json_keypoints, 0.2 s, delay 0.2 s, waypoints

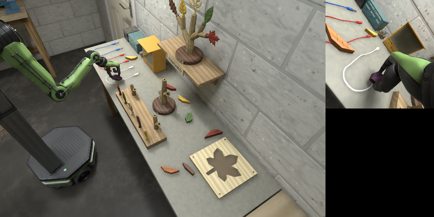R 511 -294 50, -3 -24 -97, 100 -9 0, 21, tips 15 22 124, 15 70 125, 6 45 63, -10 43 55. Base. Camera -106 -1222 986, 49 41 -77, 64 -77 0
{"arm": {"points": [514.6, -264.9, 166.6, 491.2, -291.8, 50.3, 531.8, -295.4, 50.1], "thumb": [15.1, 21.5, 124.3], "index": [14.6, 69.8, 125.2], "middle": [6.2, 44.8, 62.5], "ring": [-10.2, 43.0, 55.5]}, "base": [0.0, 0.0, 0.000]}

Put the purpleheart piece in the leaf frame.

{"arm": {"points": [515.6, -264.8, 216.6, 499.0, -292.5, 100.3, 524.0, -294.7, 100.0], "thumb": [16.2, 34.2, 121.4], "index": [17.2, 58.2, 122.5], "ring": [-10.2, 43.1, 55.4]}}
